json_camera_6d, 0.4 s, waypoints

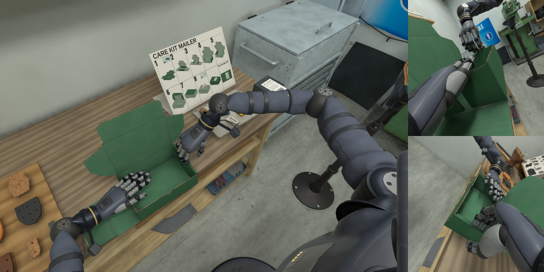R -38 78 789, -7 63 77, -80 43 -43, 34, tips 15 23 124, 21 72 126, 4 72 126, -12 71 122, -27 74 109. L -230 229 761, 45 24 86, -52 85 3, 29, tips 54 -105 73, 27 -144 97, 4 -154 102, -17 -145 97, -39 -124 84. Base. Camera 1578, 4 -63 -78
{"right": {"position": [-0.038, 0.078, 0.789], "rotation": [0.599, 0.646, -0.473, -0.798, 0.426, -0.427], "gripper": 0.034, "thumb": [0.015, 0.023, 0.124], "index": [0.021, 0.072, 0.126], "middle": [0.004, 0.072, 0.126], "ring": [-0.012, 0.071, 0.122], "little": [-0.027, 0.074, 0.109]}, "left": {"position": [-0.230, 0.229, 0.761], "rotation": [0.725, 0.458, -0.514, -0.519, 0.854, 0.030], "gripper": 0.029, "thumb": [0.054, -0.105, 0.073], "index": [0.027, -0.144, 0.097], "middle": [0.004, -0.154, 0.102], "ring": [-0.017, -0.145, 0.097], "little": [-0.039, -0.124, 0.084]}, "base": [0.000, 0.000, 0.000]}

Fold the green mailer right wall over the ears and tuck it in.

{"right": {"position": [-0.038, 0.087, 0.801], "rotation": [0.604, 0.631, -0.487, -0.796, 0.446, -0.409], "gripper": 0.039, "thumb": [0.015, 0.023, 0.124], "index": [0.021, 0.069, 0.125], "middle": [0.003, 0.085, 0.131], "ring": [-0.012, 0.071, 0.121], "little": [-0.027, 0.074, 0.109]}, "left": {"position": [-0.230, 0.238, 0.773], "rotation": [0.724, 0.441, -0.530, -0.509, 0.860, 0.021], "gripper": 0.031, "thumb": [0.059, -0.103, 0.075], "index": [0.027, -0.144, 0.096], "middle": [0.005, -0.154, 0.102], "ring": [-0.017, -0.145, 0.097], "little": [-0.041, -0.122, 0.087]}, "base": [0.000, 0.000, 0.000]}
